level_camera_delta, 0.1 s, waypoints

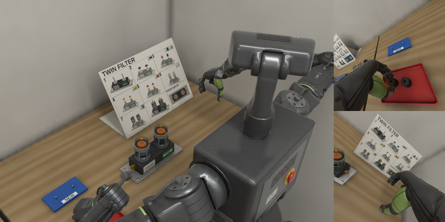R 178 839 1164, -1 100 0, -72 0 70, 67, tips 15 6 125, 24 88 126, 6 88 125, -10 40 66, -21 39 59. L -229 983 673, -1 100 1, 92 1 -40, 20, tips 15 -29 124, 24 -64 125, 6 -64 125, -10 -42 56, -22 -42 51. Base. Camera 1862, 0 62 78, 100 -1 0

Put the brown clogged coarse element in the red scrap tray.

R500500500500500500499t500500500i500500500m500500500r500500500l501500500 L499505500500501500485t501489497i499506499m500505498r500500500l501502501 B500500500
